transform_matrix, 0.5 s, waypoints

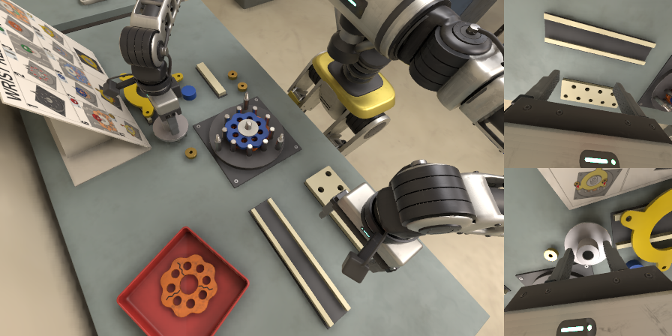R 523 -36 54, 0 0 -100, 12 -99 0, 55. L 324 400 132, 0 0 -100, 12 -99 0, 99. Base. Camera 547 384 566, -27 -37 -89, -89 45 8
right matrix: 0.993 0.115 -0.001 0.523 0.115 -0.993 -0.001 -0.036 -0.001 0.001 -1.000 0.054; gripper: 0.055
left matrix: 0.993 0.115 -0.001 0.324 0.115 -0.993 0.002 0.400 -0.001 -0.002 -1.000 0.132; gripper: 0.099
base: 0.000 0.000 0.000

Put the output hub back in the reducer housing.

right matrix: 0.993 0.116 -0.001 0.523 0.116 -0.993 0.000 -0.036 -0.001 0.000 -1.000 0.050; gripper: 0.015
left matrix: 0.993 0.115 -0.001 0.324 0.115 -0.993 0.003 0.400 -0.001 -0.003 -1.000 0.132
